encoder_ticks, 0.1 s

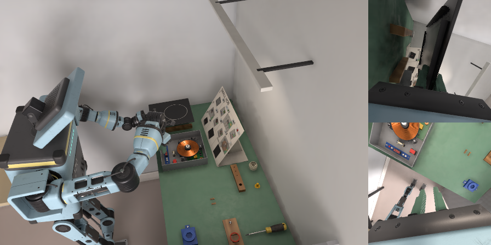R joints 100 4 -83 70 89 -98 23, 492 21 310, 2 0 -100, 68 -73 1, 20. L joints 4 51 -22 73 55 40 90, 482 530 100, 99 1 16, -16 2 99, 14. Torso joints 516. Base. Camera 530 -1022 1454, 6 73 -68, 98 -16 -8
3188,2093,1109,2847,3057,936,2312,20,2097,2626,1802,2881,2673,2502,3077,14,516,0,0,2048

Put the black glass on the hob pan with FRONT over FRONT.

3186,2095,1108,2849,3057,936,2313,20,2097,2616,1802,2879,2668,2520,3073,0,516,0,0,2048
